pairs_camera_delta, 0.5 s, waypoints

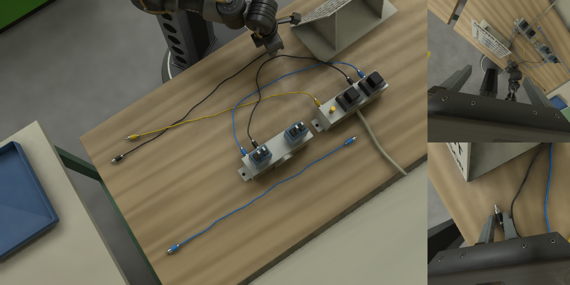R 180 -295 1196, 27 16 95, 40 88 -27, 19. L 312 -489 663, 8 25 96, -48 86 -18, 110. Base. Camera 1111, -8 -25 -96

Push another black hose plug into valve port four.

R: position x=+0 y=+1 z=+2 rotation rx=-0.1 ry=-0.4 rz=-1.6 | L: position x=+0 y=+0 z=+0 | base forward=+0 left=+0 turn_left=+0.0
